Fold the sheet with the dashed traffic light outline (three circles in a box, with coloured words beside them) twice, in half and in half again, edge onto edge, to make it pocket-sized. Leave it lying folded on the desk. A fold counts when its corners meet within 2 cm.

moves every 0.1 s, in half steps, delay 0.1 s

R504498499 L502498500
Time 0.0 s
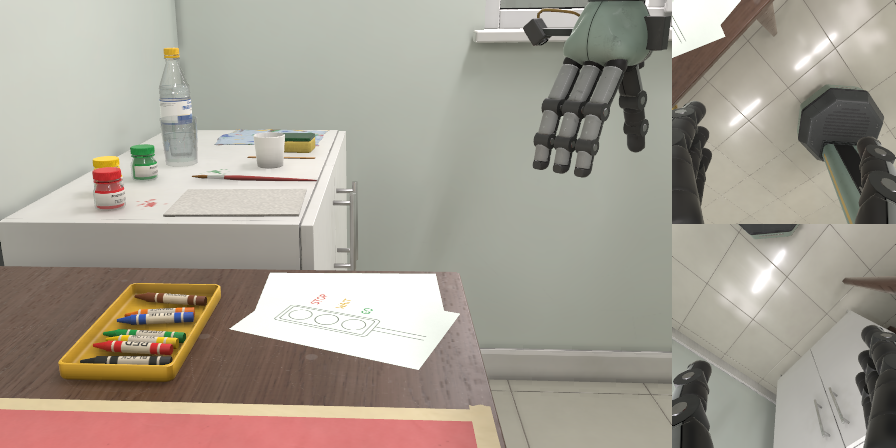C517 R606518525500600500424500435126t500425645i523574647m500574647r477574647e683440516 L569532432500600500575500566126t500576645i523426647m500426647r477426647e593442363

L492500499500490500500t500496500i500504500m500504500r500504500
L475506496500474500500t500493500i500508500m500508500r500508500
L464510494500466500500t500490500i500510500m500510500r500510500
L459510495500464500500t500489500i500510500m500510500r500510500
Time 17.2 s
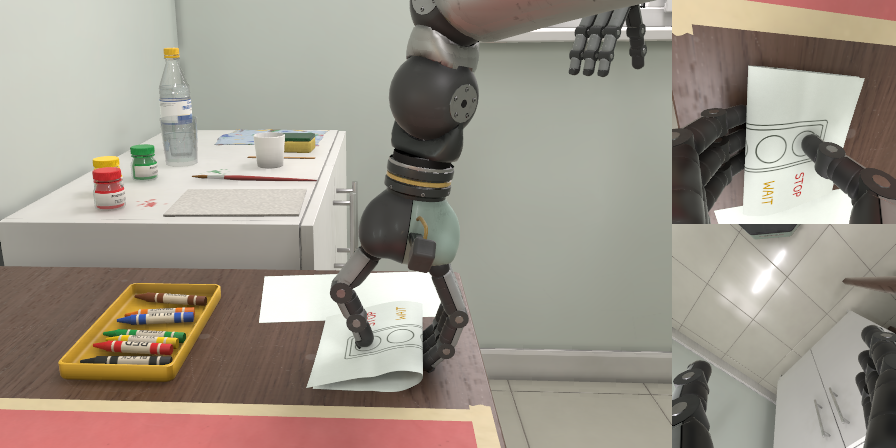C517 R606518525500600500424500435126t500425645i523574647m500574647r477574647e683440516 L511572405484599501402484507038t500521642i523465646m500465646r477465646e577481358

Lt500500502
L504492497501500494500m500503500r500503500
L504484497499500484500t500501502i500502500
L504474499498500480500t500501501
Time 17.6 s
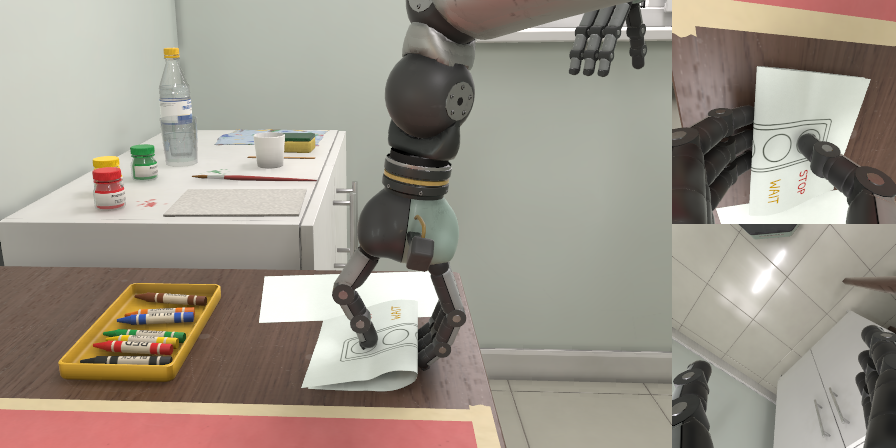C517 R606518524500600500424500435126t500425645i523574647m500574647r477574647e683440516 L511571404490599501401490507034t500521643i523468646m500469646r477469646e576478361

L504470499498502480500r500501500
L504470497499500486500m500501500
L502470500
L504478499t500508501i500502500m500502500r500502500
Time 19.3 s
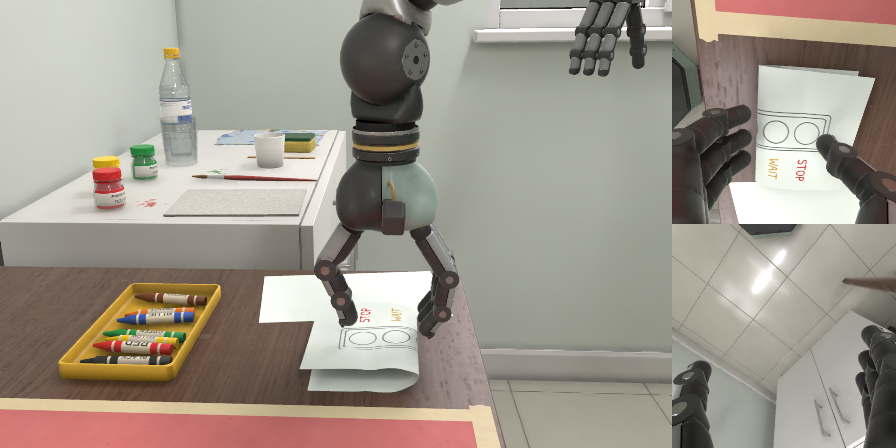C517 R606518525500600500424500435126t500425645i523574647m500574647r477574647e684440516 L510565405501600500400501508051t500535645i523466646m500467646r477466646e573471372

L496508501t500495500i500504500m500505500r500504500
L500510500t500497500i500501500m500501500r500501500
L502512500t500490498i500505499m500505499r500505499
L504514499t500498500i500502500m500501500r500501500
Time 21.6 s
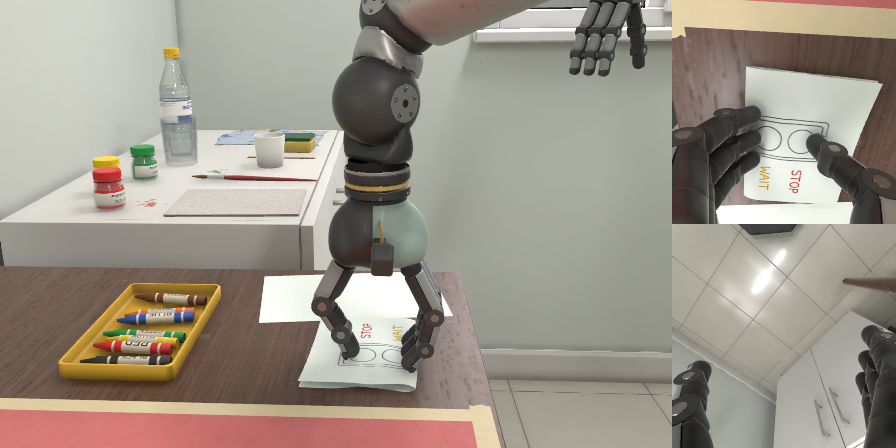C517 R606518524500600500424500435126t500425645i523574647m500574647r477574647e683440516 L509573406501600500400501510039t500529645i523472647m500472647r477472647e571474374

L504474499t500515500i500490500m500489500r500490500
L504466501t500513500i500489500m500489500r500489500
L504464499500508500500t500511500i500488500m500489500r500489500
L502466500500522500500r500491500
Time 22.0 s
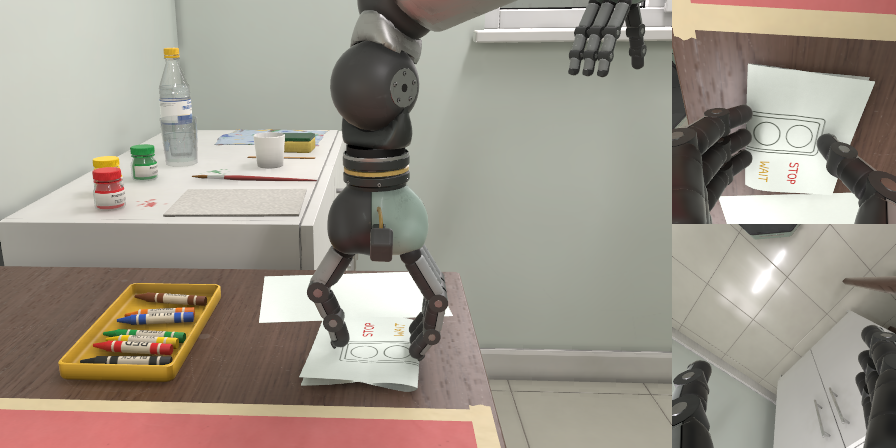C517 R606518525500600500424500435126t500425645i523574647m500574647r477574647e684439516 L509569405501600500401501510064t500542645i523461647m500461647r477461647e572471373

L502472500500530500500
L504480499500532500500
L504486499500534500500
L504490499500534500500
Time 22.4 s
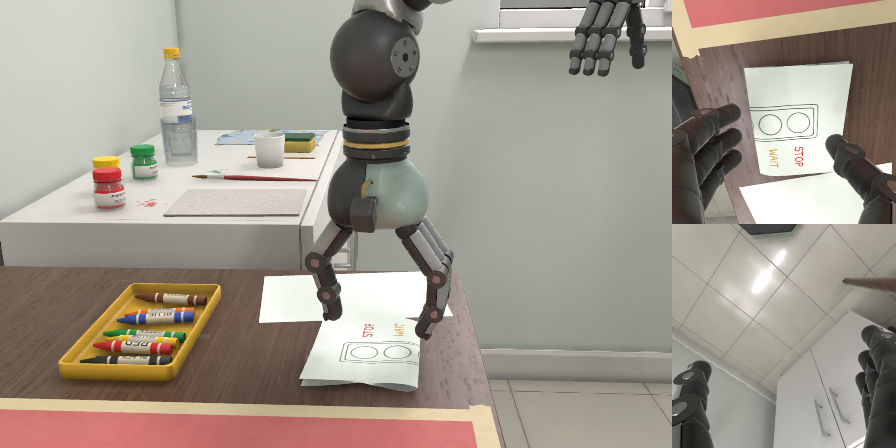C517 R606518525500600500424500435126t500425645i523574647m500574647r477574647e684440516 L509564405501600500405501533074t500547645i523455647m500455647r477454647e573468374

L504490501502534500500
L502490502502536500500
L502492500500534500500
L504494497500534500500
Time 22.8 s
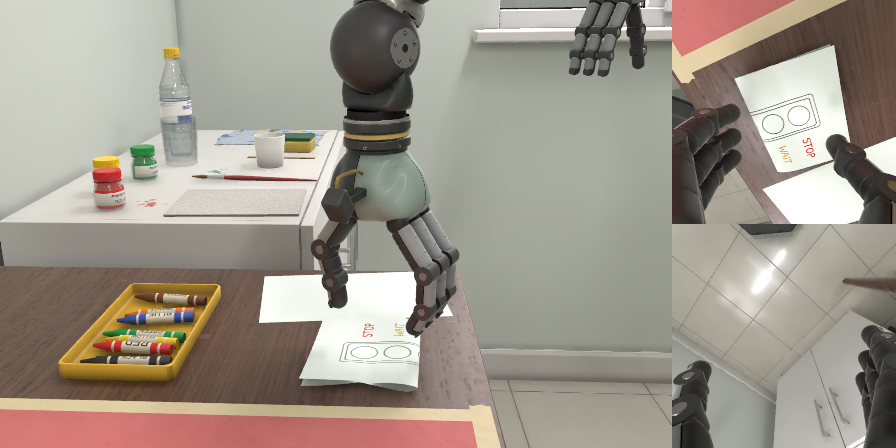C517 R606518524500600500424500435126t500425645i523574647m500574647r477574647e684439516 L509562406501600500418501557074t500547645i523455647m500455647r477454647e573466375

L504494499500534500500
L504494499502534500500
L504494501502534502500e498500502
L504496499500534502500
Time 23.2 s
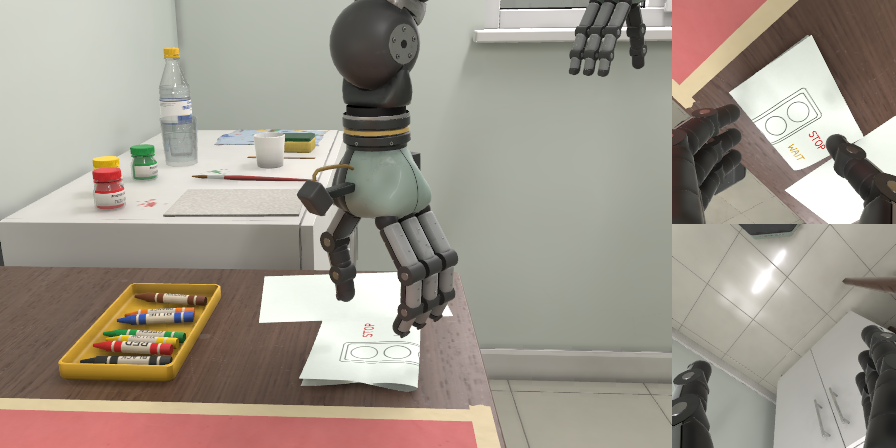C517 R606518525500600500424500435126t500425645i523574647m500574647r477574647e684439516 L509561405502600500435501576074t500547645i523455647m500455647r477454647e574464375

L504496499500534500500
L504494499500534500500
L504494499502534500500
L504496499502534500500
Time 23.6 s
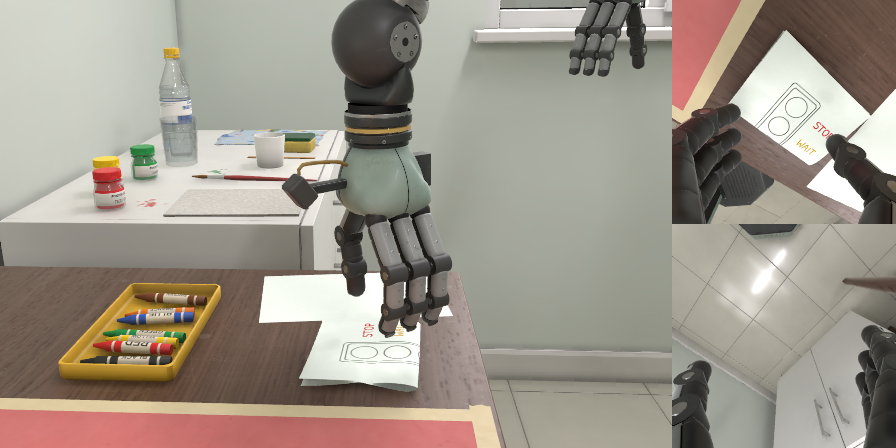C517 R606518525500600500424500435126t500425645i523574647m500574647r477574647e684439516 L509561405501600499458501591074t500547645i523454647m500455647r477454647e574462376

L502496500500534500500
L504496499500534500500
L504498499500534502500
L504498499502534502500
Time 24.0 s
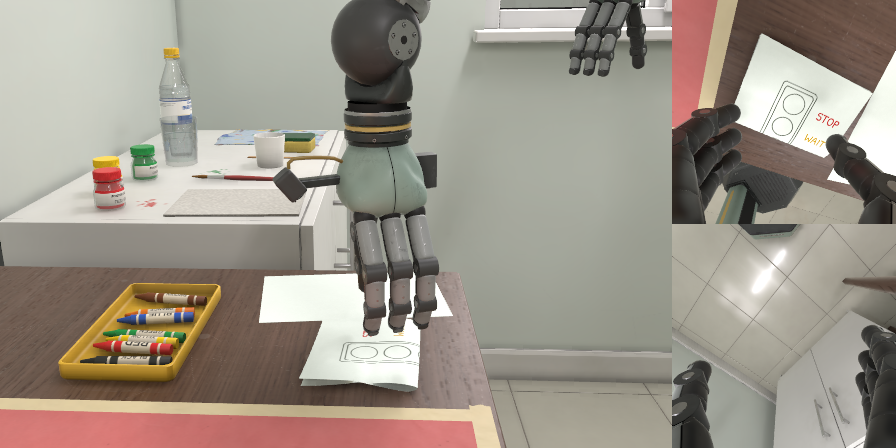C517 R606518525500600500424500435126t500425645i523574647m500574647r477574647e684439516 L509561405501600499483501599074t500547645i523454647m500455647r477454647e575460377

L504496499502534500500
L504496499500534500500
L502496502500526500500
L502496500500512500500
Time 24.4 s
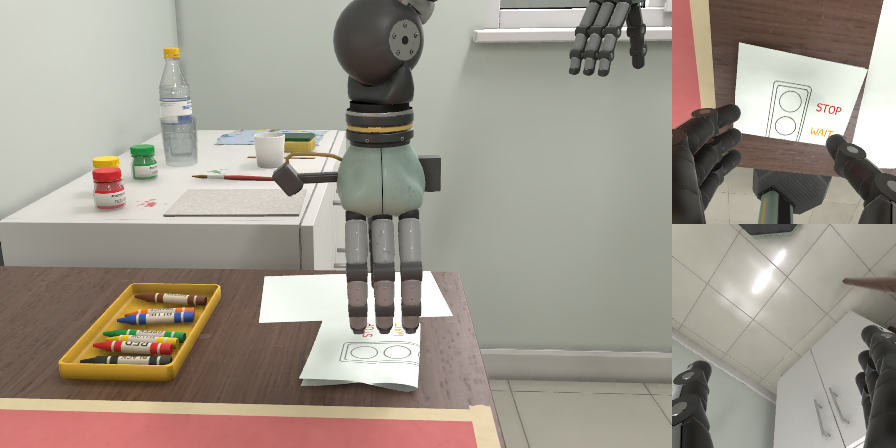C517 R606518525500600500424500435126t500425645i523574647m500574647r477574647e684439516 L509561405501600500509500600074t500547645i523454647m500455647r477454647e575458378

hold
L504498499
hold
L511502502
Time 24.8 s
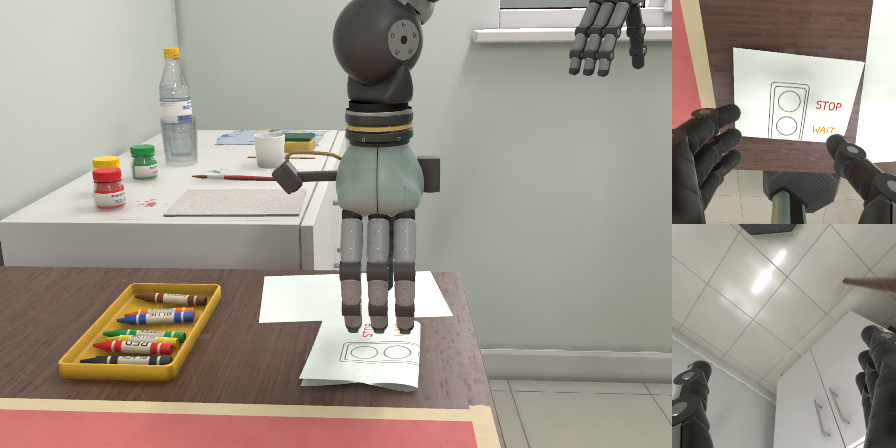C517 R606518524500600500424500435126t500425645i523574647m500574647r477574647e684439516 L509561405501600500511500599074t500547645i523454647m500455647r477454647e575458378

L523510504500502502500
L533518504e504512475
L535520504e502516475
L527522503
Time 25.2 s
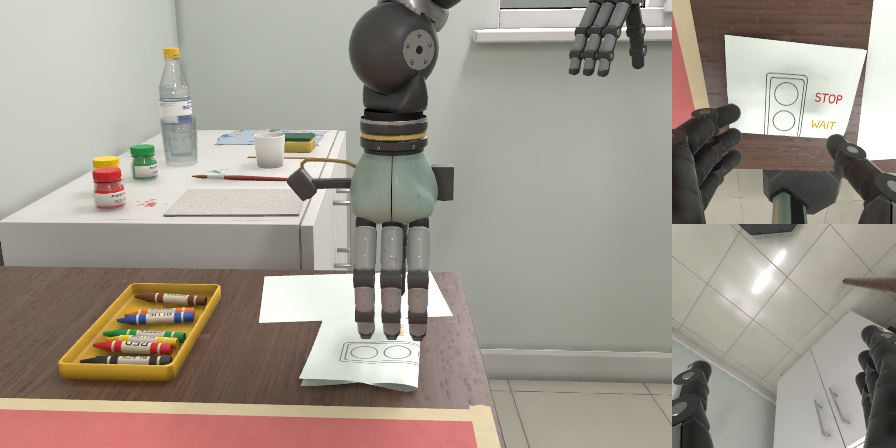C517 R606518525500600500424500435126t500425645i523574647m500574647r477574647e684440516 L514564406500600500512500599074t500547645i523454647m500455647r477454647e576460373

L517528503
L510528500
L506524499
L504516499
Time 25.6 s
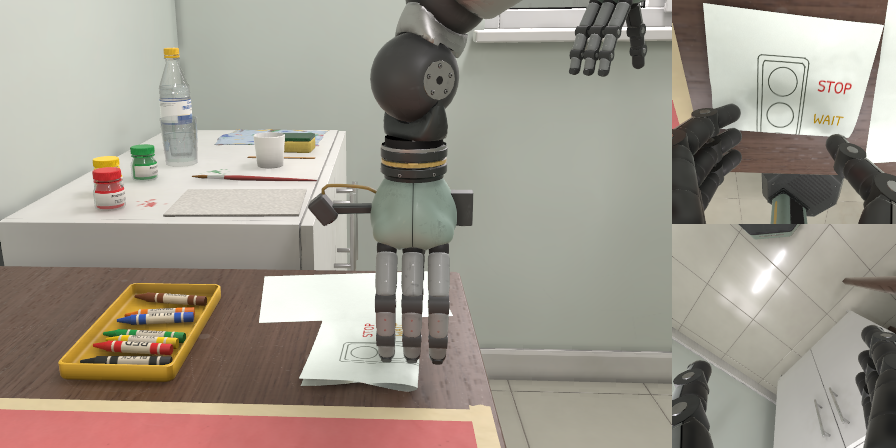C517 R606518525500600500424500435126t500425645i523574647m500574647r477574647e684440516 L517570407500600500512500599074t500547645i523454647m500455647r477454647e575463372

hold
hold
hold
hold
hold
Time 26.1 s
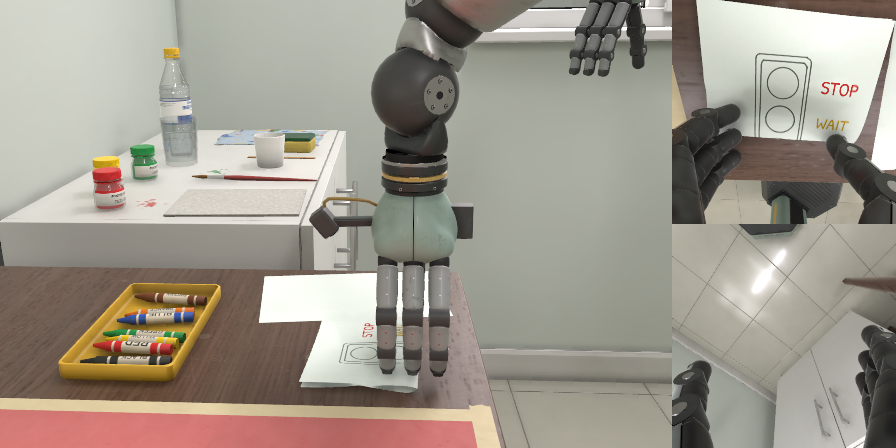C517 R606518525500600500424500435126t500425645i523574647m500574647r477574647e684440516 L517572407500600500512500599074t500547645i523454647m500455647r477454647e575463372

L502500500500502502500
L502502498
L504502497
L504502499
L502502500
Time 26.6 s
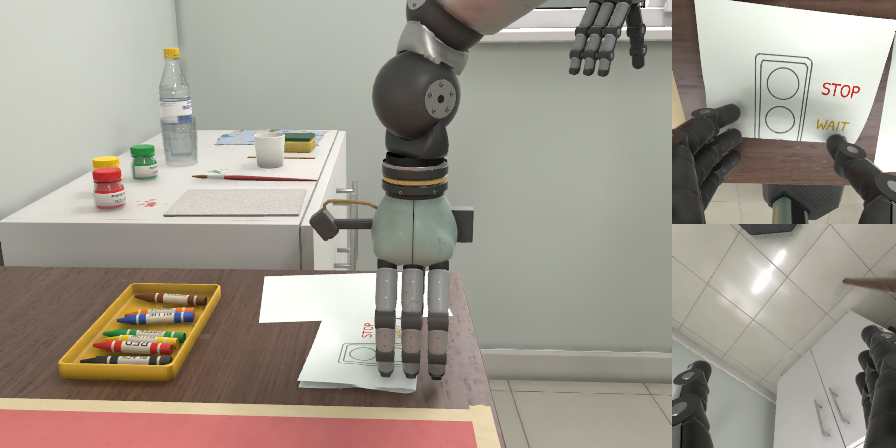C517 R606518525500600500424500435126t500425645i523574647m500574647r477574647e684440516 L517573406499600500513500599074t500547645i523454647m500455647r477454647e575464372

L502504500
L504504499
L504504499
hold
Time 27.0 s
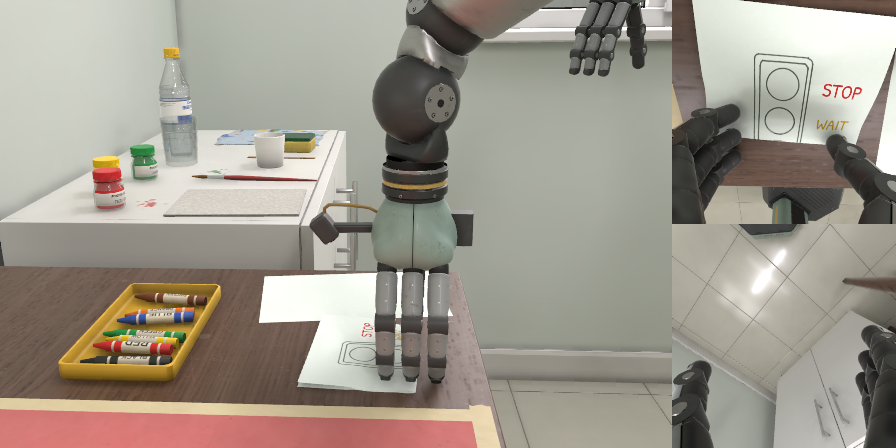C517 R606518525500600500424500435126t500425645i523574647m500574647r477574647e684440516 L517574406499600500513501599075t500547645i523454647m500454647r477454647e575464372

hold
Lt500501499
hold
Lt500483500i500513500m500514500r500514500
L504504499500500500500
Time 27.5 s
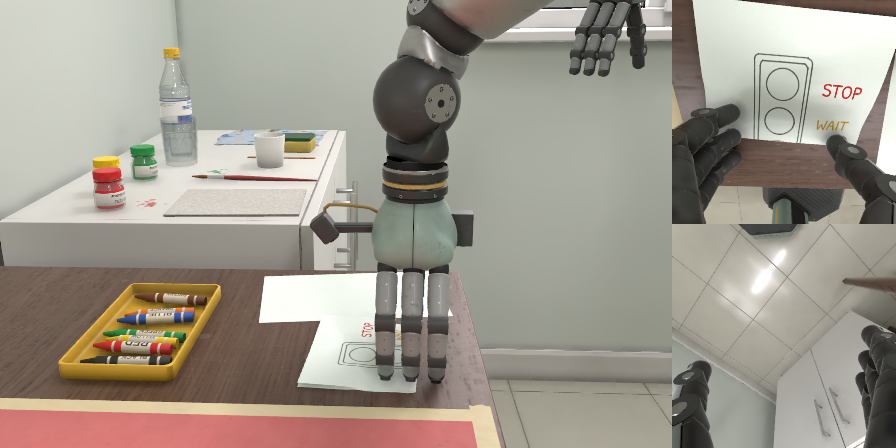C517 R606518525500600500424500435126t500425645i523574647m500574647r477574647e683440516 L517574406499600499513501599073t500546645i523455647m500455647r477456647e575464373

Li500513500r500514500
Li500511500m500510500r500509500
hold
hold
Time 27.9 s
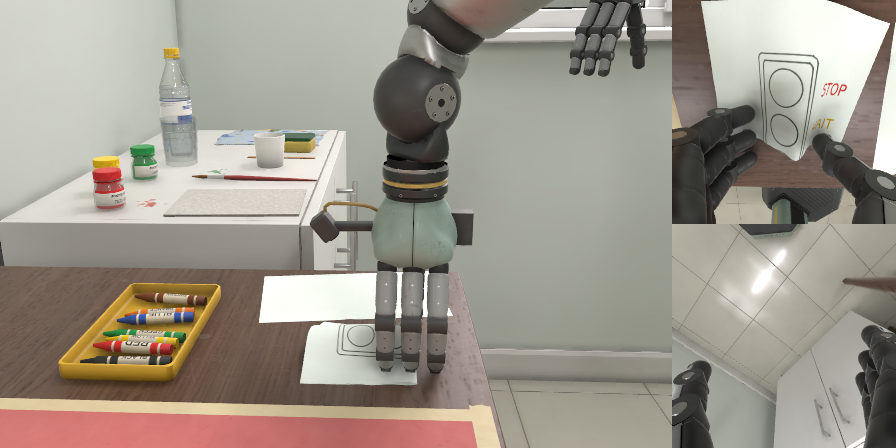C517 R606518525500600500424500435126t500425645i523574647m500574647r477574647e683440516 L517573407499600500513500599045t500533645i523469647m500470647r477471647e575464372

hold
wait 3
Lt500514499i500488500m500488500r500488500
hold
Li500488500m500488500r500488500
